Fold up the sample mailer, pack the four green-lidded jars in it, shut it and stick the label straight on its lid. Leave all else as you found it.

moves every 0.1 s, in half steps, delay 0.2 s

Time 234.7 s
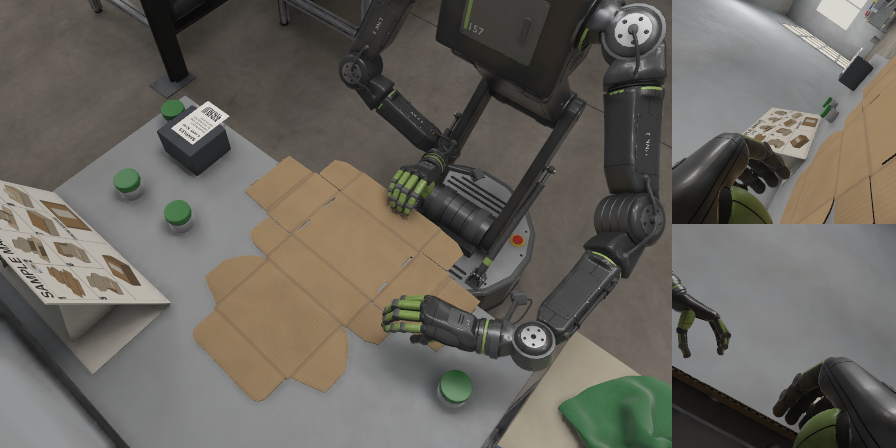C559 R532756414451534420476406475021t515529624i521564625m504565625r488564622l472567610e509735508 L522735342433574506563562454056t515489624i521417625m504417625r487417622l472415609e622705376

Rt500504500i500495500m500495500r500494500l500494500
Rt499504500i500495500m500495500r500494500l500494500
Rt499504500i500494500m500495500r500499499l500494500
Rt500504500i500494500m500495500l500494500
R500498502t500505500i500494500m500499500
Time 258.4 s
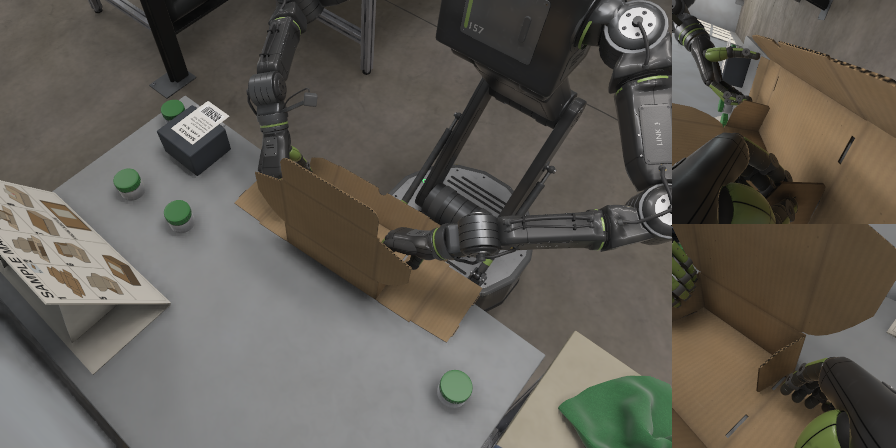C559 R470744427539591485464499407079t515499625i522593625m504594625r487595622l473593608e475701532 L520745374462587468566501425000t517454620i522442625m503444623r488447621l473445609e627693370

R485498528502530502500
R497498528502532502500
R507498531502532502500
R515498531504530504500
R517498530504530504500e507488529
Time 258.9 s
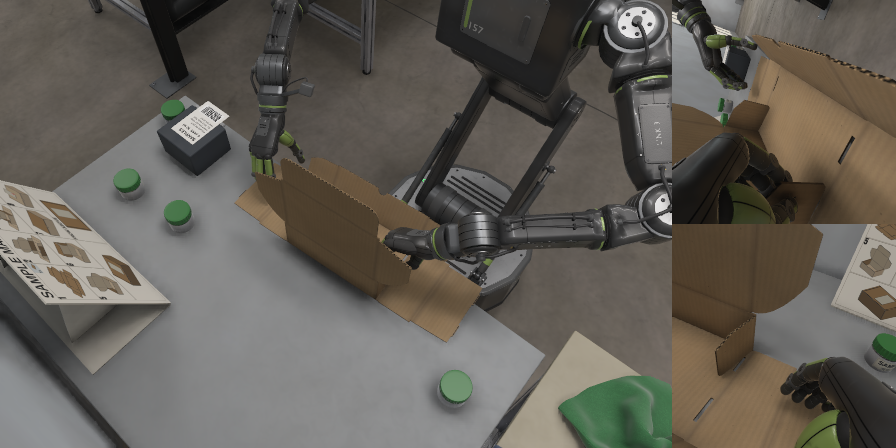C559 R466743436531592475438500421079t515499625i521594625m504594625r487595622l473593608e476697544 L520745374462587468566501425000t517454620i522442625m503444623r488447621l473445609e627693370

R519500526502530502500
R530506499498522498500
R539512468495514494500
R527514453495508494500
R507510449
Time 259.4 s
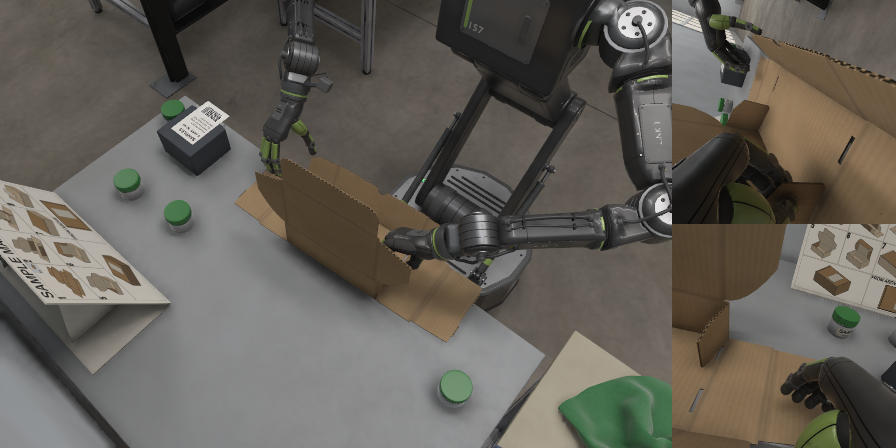C559 R472743440524592468421499439079t515499625i521594625m504594625r487595622l473593608e479700546 L520745374462587468566501425000t517454620i522442625m503444624r488447621l473445609e627693370

R490506445500496498500
R484504439500490500500
R494502438500480500500t501501500
R512502440500472500500
R529502447500472500500
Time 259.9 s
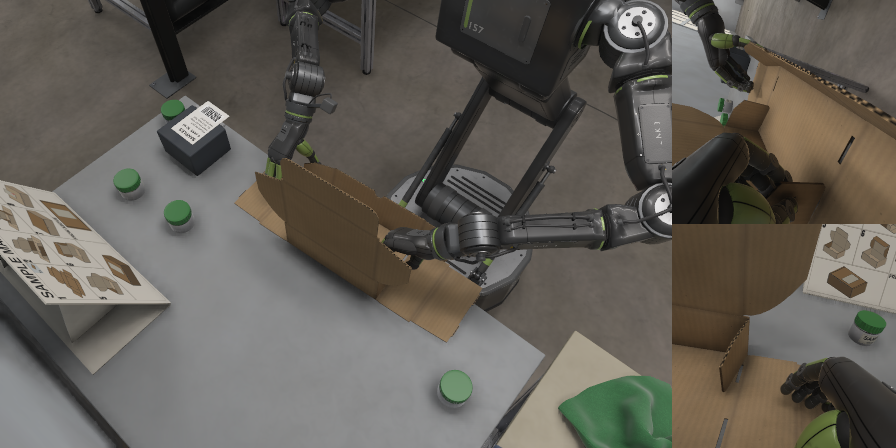C559 R472745426527591468423500436080t514499625i521594625m504594625r487595622l473593608e478707532 L520745374463587468566501425000t517454620i522442625m503444624r488447621l473445609e627693370

R541502451498478500500t503502500
R550502455498488500500t504502500
R554502456500496500500t505495500i500506500m500506500r500506500l499507497e508518457
R555500454t506485498i500516498m500514499r500512499l499512494e511518453
R548500457t505482497i500517497m500513499e513520454
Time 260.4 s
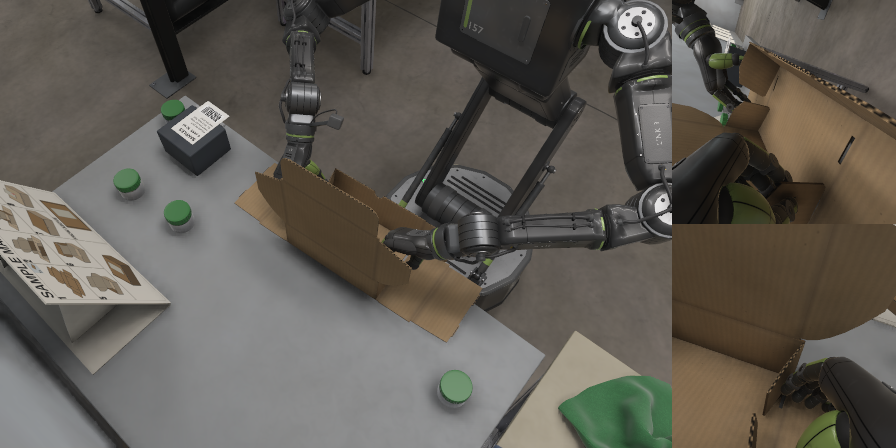C559 R482746413533591473437500422079t512500624i521594625m504594625r487595622l473593608e479710520 L520745374463587468566501425000t517454620i522442625m503444623r488447621l473445609e627693369

R529500471t503485496i500513496r500508499l500507496e509512471
R505502493500500502500t500507501i500499500m500492500r500492500l500494503
R470498523498500504500t498514503i500485503m500488501r500486501l500490505
R441498548497500508500m500489501r500487501l500490505
R432496559494502517500t498514501m500488500
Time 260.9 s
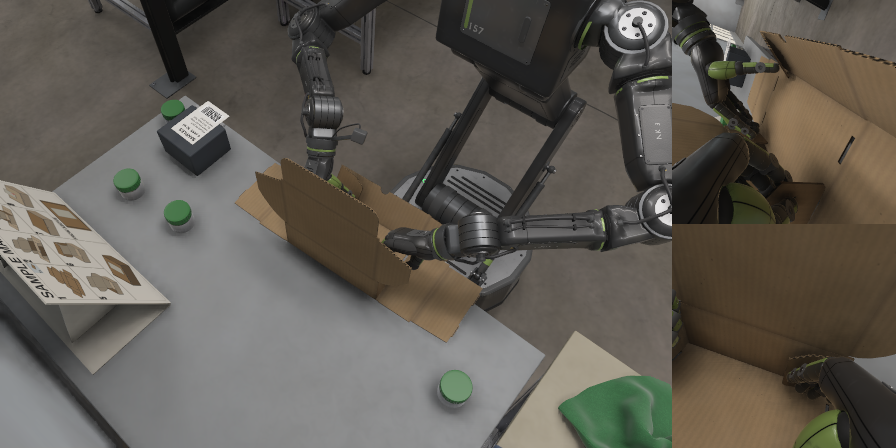C559 R489746407532591474437499422096t518488623i521607623m504603625r487602621l473600605e480711516 L520745374462587468566501425000t517454620i522442625m503444624r488447621l473445609e627693369

R438494563492502523500t499512500i501489500m500489500r500495500l500496502
R460496562489502525500t500516501i500491501m500497500l500498501
R484500562487502526500t501525498i500484500m500495499r500494500l500496501
R501502564487504528500t500500499i500499500m500499500
R509504563487504528500t500506499i500494500m500493500r500496500l500497500
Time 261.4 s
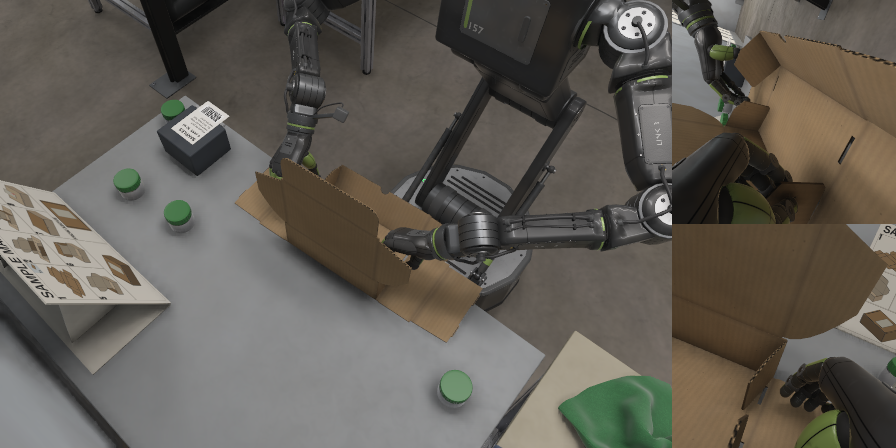C559 R474745423514593466438481424062t515511625i521587626m504589625r487590622l473591609e479706537 L520745374462587468566501425000t517454620i522442625m503444624r488447621l473445609e627693369

R514506561485504528500t499489500i500503499m500498500
R516510559485504528500i500501500m500499500
R528526557483504528500
R538540554481506526500e593542565
R543546550480506524500e625556557
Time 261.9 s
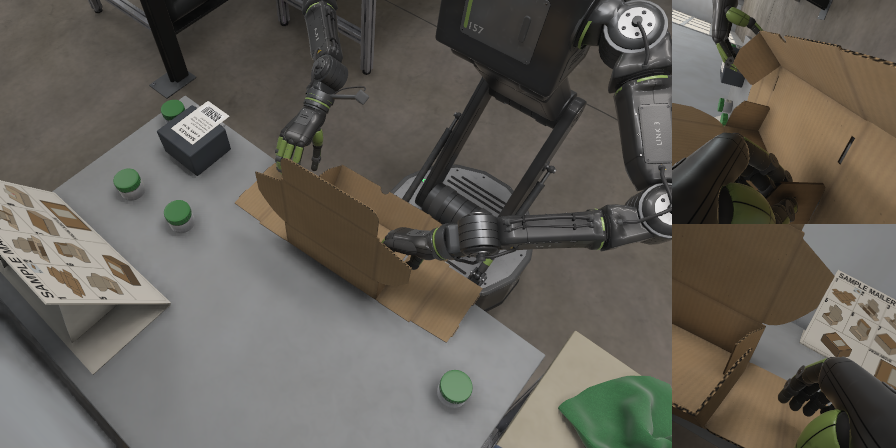C559 R476746441488587452444454431058t515511624i521584625m504584625r487585622l473587609e492708558 L520745374462587468566501425000t517454620i522442625m503444624r488447621l473445609e627693369

R541546546482506522500e666568547
R526536534490504515500e635550526
Re563520507
R498504498
hold
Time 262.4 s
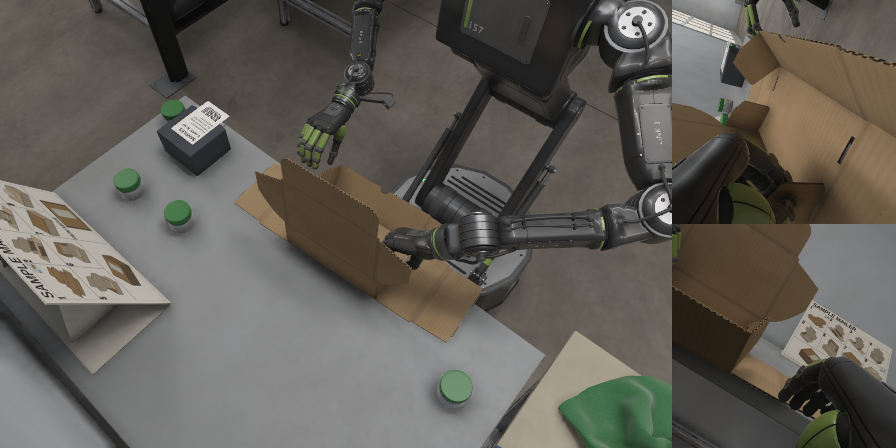C559 R485756453471576441453435440060t515510624i521585626m504584625r487585622l473587609e522720568 L520745374462587468566501425000t517454620i522442625m503444624r488447621l473445609e627693370

hold
R500502498
R489488495t500506500i500496500m500495500r500495500l500494500
R464454486504498496500
R443426478505496491500t500511500i500489500m500489500r500489500l500489500
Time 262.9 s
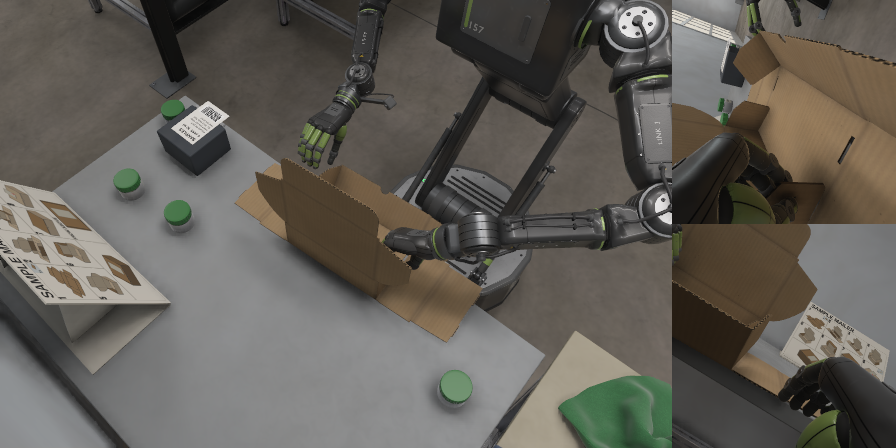C559 R484755452471576442452435440058t515510624i521584626m504583625r487584622l473586609e521720568 L520745374462587468566501425000t517454620i522442625m503444624r488447621l473445609e627693370

R435420475505494491500t500503500i500498500m500499500r500495500l500496500
R436428468505494493500t501513498i500494499m500497499r500495500l500496500
R437450452504496496500t500503500i500494499m500495500r500494500l500495500
R437476438t500502501i500495500m500490501
R438498422502500498500t500500501i500496500m500496500r500494500l500495500
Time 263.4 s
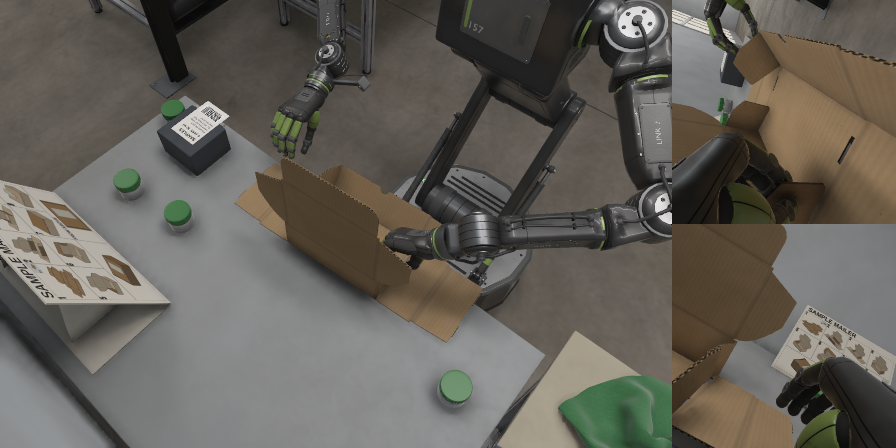C559 R468737444478579443451441436036t515524623i521574625m504575625r487573622l473575609e492703562 L520745374463587468566501425000t517454620i522442625m503444624r488447621l473445609e627693370

R439510414t500503500i500496500m500495500r500495500l500495500e459524416
R438512410t500505500i500495500m500496500
R438514412t500504500i500496500m500495500r500496500l500495500
R440514412502498500500t500504500i500496500m500496500
R447524419t500504500i500495500m500497500r500498500
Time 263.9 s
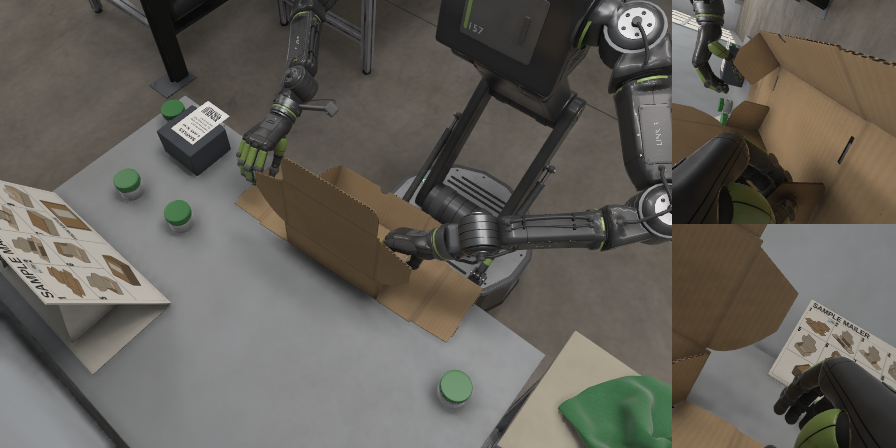C559 R450738422479580444450442436025t515526624i521567625m504566625r487566622l473568609e482709540 L520745374463587468566501425000t517454620i522442625m503444624r488447621l473445609e627693369

R460546440t500509498i500496499m500498499
R478560462t500502500i500498500m500499500
R492546485t500506498i500497499m500498499
R502530498t500498501i500500501m500500501
R504522502t500504499i500499500m500499500
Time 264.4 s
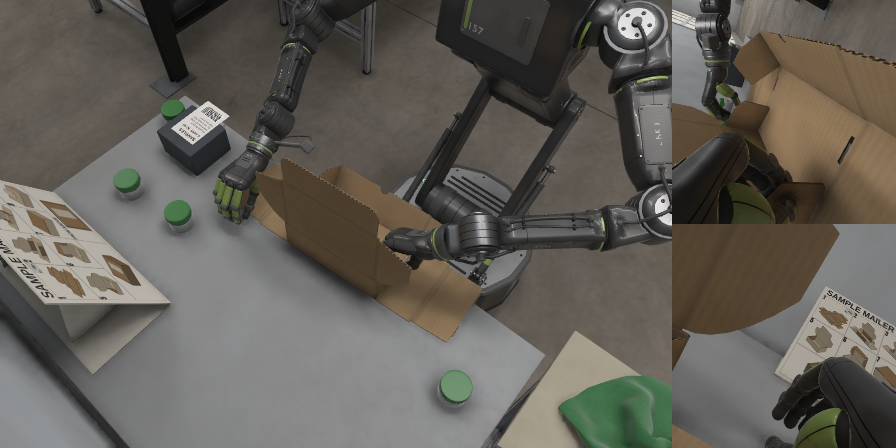C559 R441749408480581445451443435014t515533624i521562625m504562625r487564622l473566609e482714524 L520745374463587468566501425000t517454620i522442625m503444624r488447621l473445609e627693369

R507518505t500497501i500501500m500501500
R514514517t499495501i500501500
R521508528t499491502
R524508534t499489503
R524508534t498488503
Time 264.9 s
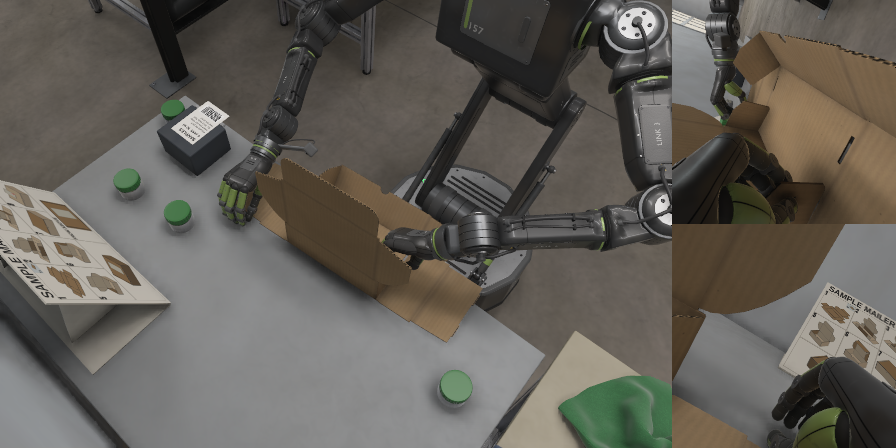C559 R443751412479580444451442435010t516538622i521563625m504563625r487564622l473566609e485716527 L520745374462587468566501425000t517454620i522442625m503444624r488447621l473445609e627693369

R524508534t498487503e512500537
R521496526t498486503e503492532
R511460509t498485503e484474520
R511438505t498482502i500504500m500504500r500503500l500503500e474462519 Lt504471483l500502499
R525442526498500498500e486466540
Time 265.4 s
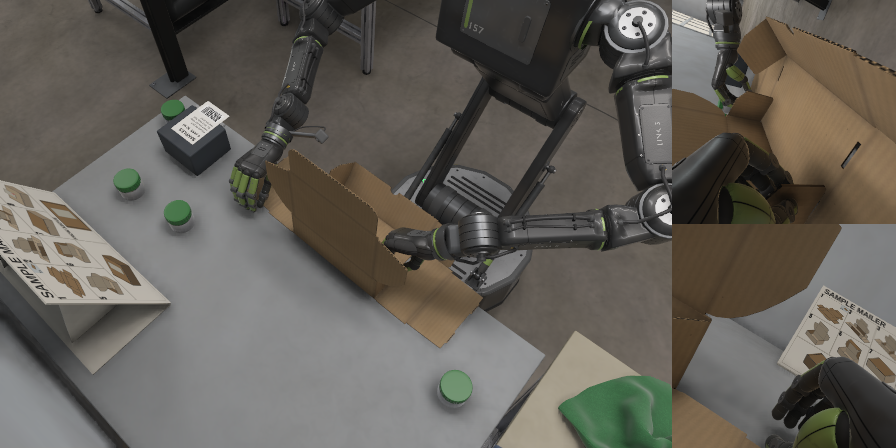C559 R448748419479581445451442435020t515528625i521563625m504563625r487564622l473566609e485714535 L521745374463587468566501425000t516455621i522443625m503444624r487445622l473445610e627693369

R543464550498498496500t501496499i500507500m500507500r500507500l499507500e504474560
R551476563t501503499
R553482569498498498500t501500499i500508500m500508500r500509500l500509500
R556484571496496496500l500506500
R556484571496496496500t500494500i500508500m500508500r500508500l500508500
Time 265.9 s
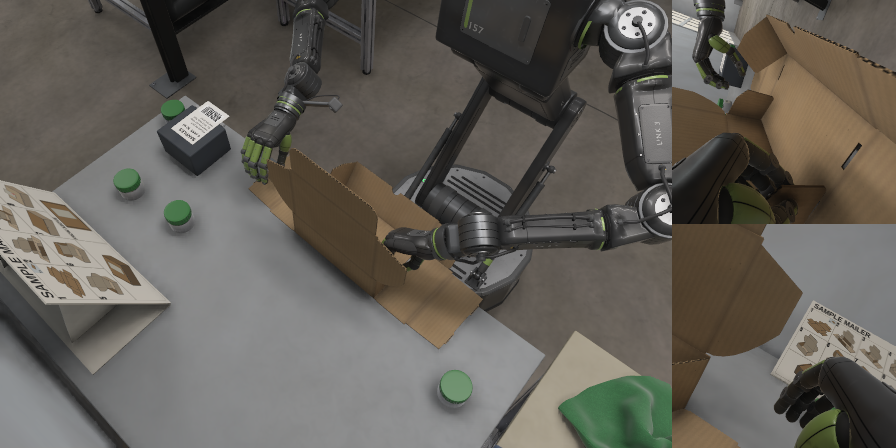C559 R459737433481580443451442435036t515520625i521571625m504571625r487572622l472574609e487707552 L520746374463587468566501425000t516455621i522443625m503444624r487445622l472446609e627693369

R555486569i500506500
R555500563498498498500t500495500i500506500m500506500r500505500l500505500
R553528547498502502500l500503500e565516547
R554554535499506506500t500496500i500503500m500504500r500504500l500503500e588552531
R553566527499508510500m500502500l500502500
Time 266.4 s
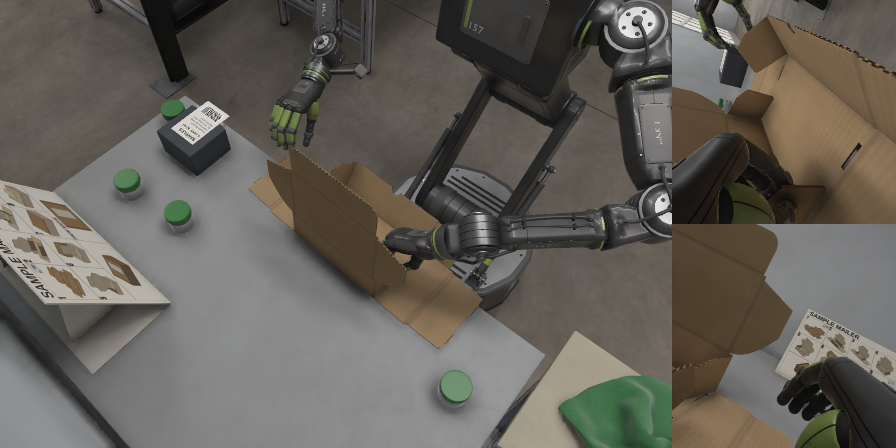C559 R475737451482578440451440436053t515513625i521581625m504581625r487581622l472583609e499702570 L520746374463587468566501425000t516455621i522443625m503444624r487445622l472446609e627693369

R553572523501508510500t500497500i500503500m500503500r500503500l500503500
R553574523501508510500
R546562519501508508500
R523534510
R504510500500500500500
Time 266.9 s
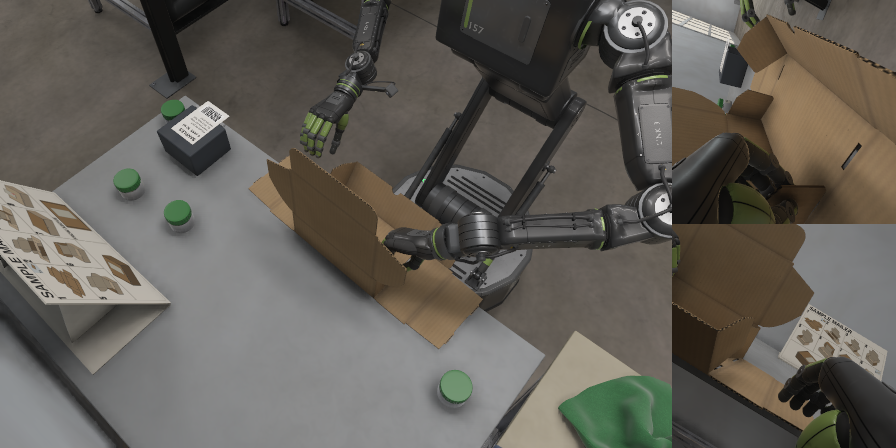C559 R489755458471576442452436440060t514510625i521584625m504585625r487585622l472587609e535720572 L521746374463587468566501425000t516455621i522443625m503444624r487445622l472446609e627693369

hold
hold
Re490496503
Re477490506
Re465486508
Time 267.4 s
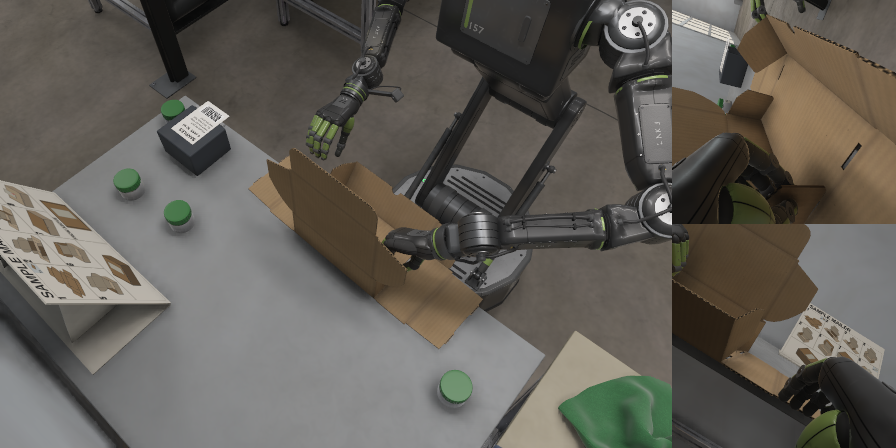C559 R489756459471576442452436440060t514510625i521584625m504585625r487585622l472587609e537720572 L521746374463587468566501425000t516455621i522443625m503444624r487445622l472446609e627693369

Re459484508
R501510494498504502500e480498498
R510530483493510509500e543532473
R515548472489516513500e566552455
R511554467490516515500e529546449
